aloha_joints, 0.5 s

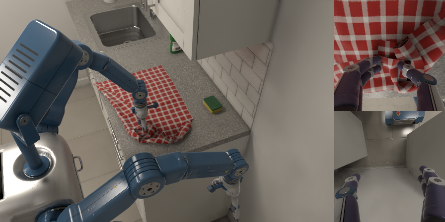R joints 131 0 65 0 -64 -90, 659 -225 1015, 0 0 -100, 0 100 0, 126, tips 0 -75 146, 12 74 147, -12 74 147. L joints 144 20 107 -27 -37 93, 512 313 933, 0 0 -100, -12 -99 0, 34, tips 0 26 146, 12 -25 147, -12 -25 147. Torso joints 717. Camera 253 -686 2095, 25 65 -72, 93 -38 -2
[2.522, 0.345, 1.871, -0.470, -0.653, 1.625, 0.27, 0.000, 0.026, 0.146, 0.012, -0.025, 0.147, -0.012, -0.025, 0.147, 2.279, -0.001, 1.136, 0.000, -1.126, -1.570, 1.00, 0.000, -0.075, 0.146, 0.012, 0.074, 0.147, -0.012, 0.074, 0.147, 0.717]

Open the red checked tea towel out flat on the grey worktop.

[2.521, 0.345, 1.871, -0.470, -0.653, 1.625, 0.13, 0.000, 0.017, 0.146, 0.012, -0.016, 0.147, -0.012, -0.016, 0.147, 2.278, -0.001, 1.135, 0.001, -1.127, -1.570, 1.00, 0.000, -0.075, 0.146, 0.012, 0.074, 0.147, -0.012, 0.074, 0.147, 0.717]
